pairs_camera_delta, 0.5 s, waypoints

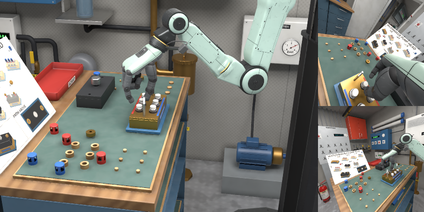R -64 -29 1485, -2 91 42, -94 13 -33, 17, tips 19 31 149, 21 81 150, 8 52 89, -13 48 80. Base. Camera 720, 1 -90 -43

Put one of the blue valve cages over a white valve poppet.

position x=-25 y=+3 z=-18 rotation rx=+0.0 ry=+0.0 rz=-0.1 grip=+4 thumb thumb_x=+0 thumb_y=-3 thumb_z=+0 index index_x=-1 index_y=+3 index_z=+0 middle middle_x=+0 middle_y=+0 middle_z=+0 ring ring_x=+0 ring_y=+0 ring_z=+0 | base forward=+0 left=+0 turn_left=+0.0
